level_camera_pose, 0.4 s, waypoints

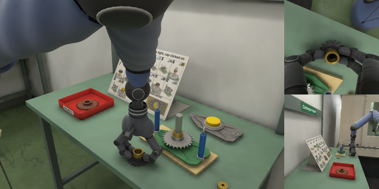R -15 554 637, 0 100 0, -90 0 45, 36, tips 0 -30 158, 15 28 159, -15 28 159. Base. Camera 562, 0 44 90, 100 0 0
R496638409500600500410500545036t500500500i500500500m500500500 B500500500

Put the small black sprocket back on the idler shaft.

R497631409500600500410500544020t500509497i500492498m500493498
